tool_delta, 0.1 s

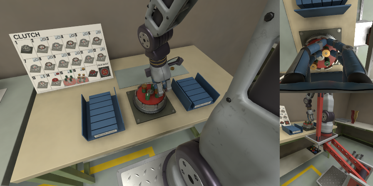R 96 397 368, 21 98 5, 26 0 -97, 0, tips 18 -5 147, 18 8 147, -18 18 146, -18 -20 147. Base. Head -19 49. Camera 1374, 0 76 65, 100 0 0

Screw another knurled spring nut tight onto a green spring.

R498508500487500558500t501528481i500463472m500461476r500542475 B500500500
